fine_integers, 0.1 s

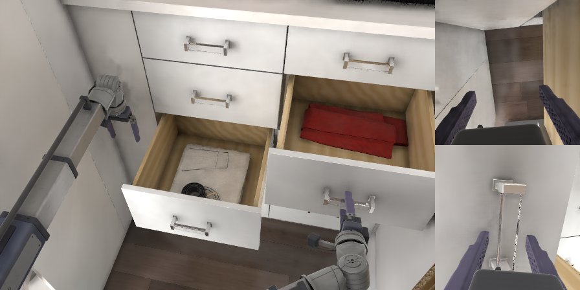R 566 -558 816, 93 3 -37, -37 1 -93, 46. L 793 170 666, 0 0 -100, 0 -100 0, 80. Camera -39 -404 1735, 62 18 -77, 23 -97 -4
56629,-55826,81615,-14788,14718,-9738,4625,79306,16981,66634,-31405,-1,19,8000

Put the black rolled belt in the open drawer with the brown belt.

53268,-52604,82556,-14337,14147,-8723,4625,79313,16974,66631,-31411,-2,8,8000
